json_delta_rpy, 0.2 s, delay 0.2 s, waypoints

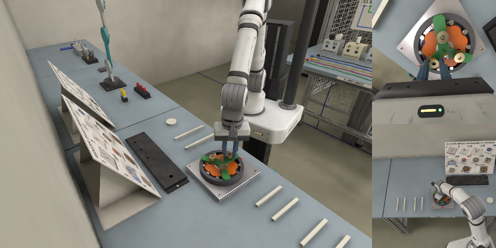R 493 145 77, 0 0 -100, 61 -80 0, 24. Camera 1033 436 619, -61 -55 -56, -65 76 -4

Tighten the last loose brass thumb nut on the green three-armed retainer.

{"arm": {"position": {"x": -0.7, "y": -0.3, "z": 0.9}, "rotation": {"roll": 0.0, "pitch": 0.0, "yaw": -2.6}, "grip": 0.26}}
